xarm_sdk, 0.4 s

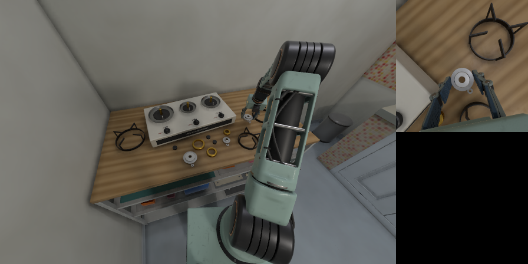R 641 -224 924, 30 -7 -95, -24 -97 0, 61. Camera -2 132 1513, 66 -2 -75, -3 -100 0
arm.set_servo_cartesian([640.9, -223.7, 923.5, -180.0, -18.1, -14.0])
arm.set_gripper_position(376)

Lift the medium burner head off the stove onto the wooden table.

arm.set_servo_cartesian([637.1, -229.3, 875.8, -180.5, -18.2, -14.3])
arm.set_gripper_position(353)
